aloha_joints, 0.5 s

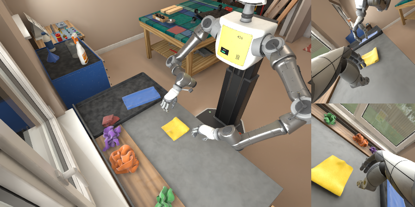R joints 34 27 -57 113 2 -88 69, 604 -63 123, 12 0 -99, 99 1 12, 34, tips 14 26 134, 25 76 135, 7 76 135, -11 76 131. L joints 50 65 -83 86 -28 31 83, 590 218 100, 7 -25 -96, -26 93 -26, 35, tips 14 -25 134, 24 -76 135, 6 -77 135, -11 -77 132. Torso joints 792. Base. Camera 1134 607 1061, -37 -59 -72, -81 59 -7
[0.869, 1.128, -1.447, 1.507, -0.494, 0.543, 1.447, 0.33, 0.014, -0.025, 0.134, 0.024, -0.076, 0.135, 0.006, -0.077, 0.135, -0.011, -0.077, 0.132, 0.592, 0.470, -0.994, 1.966, 0.043, -1.529, 1.201, 0.33, 0.014, 0.026, 0.134, 0.025, 0.076, 0.135, 0.007, 0.076, 0.135, -0.011, 0.076, 0.131, 0.792, 0.000, 0.000, 0.000]

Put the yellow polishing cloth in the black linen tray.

[0.869, 1.128, -1.447, 1.507, -0.494, 0.543, 1.447, 0.34, 0.015, -0.025, 0.134, 0.025, -0.076, 0.136, 0.006, -0.077, 0.135, -0.011, -0.077, 0.132, 0.569, 0.358, -1.071, 1.873, -0.034, -1.527, 1.252, 0.33, 0.015, 0.026, 0.134, 0.025, 0.075, 0.135, 0.007, 0.075, 0.135, -0.011, 0.076, 0.131, 0.792, 0.000, 0.000, 0.000]
